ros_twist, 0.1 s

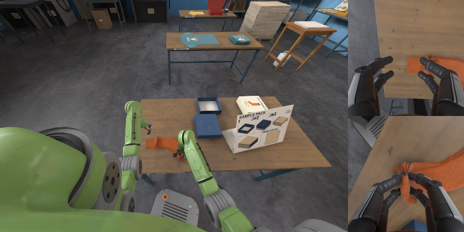R 396 44 34, 1 0 -100, 54 84 1, 0, tips 19 -7 147, 18 10 146, -18 10 146, -18 -9 147. L 445 363 106, 0 0 -100, 36 -93 0, 57, tips 18 37 147, 18 -36 146, -18 -36 147, -18 36 147. Base. Camera 105 24 838, 58 18 -79, 30 -96 0

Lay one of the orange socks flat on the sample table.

right_twist: {linear: {x: 0.015, y: 0.039, z: 0.062}, angular: {x: -0.07, y: 0.07, z: 0.13}}
right_gripper: {position: 0.000}
right_thumb: {thumb_x: 0.000, thumb_y: 0.000, thumb_z: 0.000}
right_index: {index_x: 0.000, index_y: 0.000, index_z: 0.000}
right_middle: {middle_x: 0.000, middle_y: 0.000, middle_z: 0.000}
right_ring: {ring_x: 0.000, ring_y: 0.000, ring_z: 0.000}
left_twist: {linear: {x: 0.000, y: 0.000, z: 0.000}, angular: {x: 0.00, y: 0.00, z: 0.00}}
left_gripper: {position: 0.057}
left_thumb: {thumb_x: 0.000, thumb_y: 0.000, thumb_z: 0.000}
left_index: {index_x: 0.000, index_y: 0.000, index_z: 0.000}
left_middle: {middle_x: 0.000, middle_y: 0.000, middle_z: 0.000}
left_ring: {ring_x: 0.000, ring_y: 0.000, ring_z: 0.000}
cmd_vel: {linear: {x: 0.000, y: 0.000}, angular: {z: 0.00}}
